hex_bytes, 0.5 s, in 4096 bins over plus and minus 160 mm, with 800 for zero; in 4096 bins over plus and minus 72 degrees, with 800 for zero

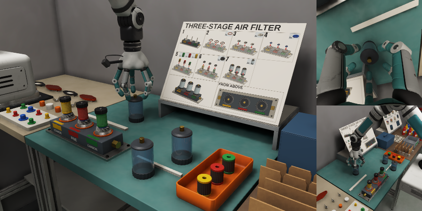R -91 286 946, 0 100 0, 41 0 91, 77, tips 0 -46 146, 44 -14 146, 27 37 146, -27 38 146, -44 -14 146. Base. Camera 391, -1 33 94, 100 3 0

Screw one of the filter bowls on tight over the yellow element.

8047FF945800800800C5880088780178C8208017AD78D80284479A80287C827802800800800
